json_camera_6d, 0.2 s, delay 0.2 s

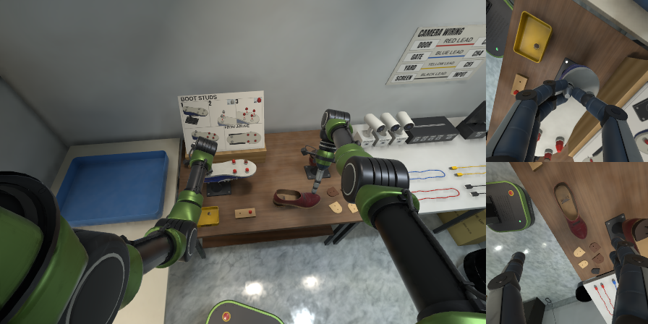R 292 51 904, 0 60 80, 28 -76 58, 126, tips 0 -75 146, 12 74 147, -12 74 147. L -170 41 1038, 1 62 78, -47 -69 55, 4, tips 0 15 145, 12 -7 146, -12 -4 146. Base. Camera 1817, 0 -60 -80
{"right": {"position": [0.292, 0.051, 0.904], "rotation": [-0.959, -0.225, 0.171, 0.283, -0.764, 0.580], "gripper": 0.126, "thumb": [0.000, -0.075, 0.146], "index": [0.012, 0.074, 0.147], "middle": [-0.012, 0.074, 0.147]}, "left": {"position": [-0.170, 0.041, 1.038], "rotation": [-0.884, 0.370, -0.288, -0.468, -0.690, 0.552], "gripper": 0.004, "thumb": [0.000, 0.015, 0.145], "index": [0.012, -0.007, 0.146], "middle": [-0.012, -0.004, 0.146]}, "base": [0.000, 0.000, 0.000]}

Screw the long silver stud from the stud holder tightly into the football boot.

{"right": {"position": [0.291, 0.051, 0.904], "rotation": [-0.959, -0.224, 0.172, 0.283, -0.764, 0.580], "gripper": 0.126, "thumb": [0.000, -0.075, 0.146], "index": [0.012, 0.074, 0.147], "middle": [-0.012, 0.074, 0.147]}, "left": {"position": [-0.171, 0.039, 1.034], "rotation": [-0.697, 0.572, -0.433, -0.717, -0.535, 0.447], "gripper": 0.007, "thumb": [0.000, 0.017, 0.145], "index": [0.012, -0.009, 0.146], "middle": [-0.012, -0.006, 0.146]}, "base": [0.000, 0.000, 0.000]}
